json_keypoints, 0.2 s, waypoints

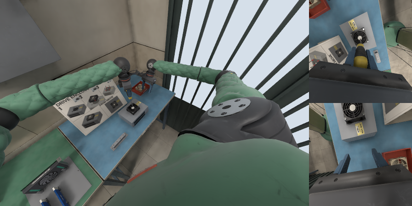R 680 -401 164, -11 41 -91, 96 28 1, 66. L 627 -229 268, 0 -1 -100, -94 33 0, 29. Base. Head -38 50. Camera 126 -56 773, 50 -39 -77, -62 -79 0
{"right": {"points": [692.8, -450.6, 273.0, 638.6, -413.4, 163.9, 721.0, -389.2, 165.0]}, "left": {"points": [627.1, -228.0, 387.6, 603.9, -221.1, 267.5, 650.0, -237.2, 267.6]}, "base": [0.0, 0.0, 0.000], "head": [-0.664, 0.872]}

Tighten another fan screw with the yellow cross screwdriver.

{"right": {"points": [692.6, -449.6, 272.8, 638.3, -412.7, 163.6, 720.7, -388.6, 164.5]}, "left": {"points": [634.6, -233.3, 386.6, 624.9, -235.5, 266.6, 644.7, -233.0, 266.6]}, "head": [-0.656, 0.872]}
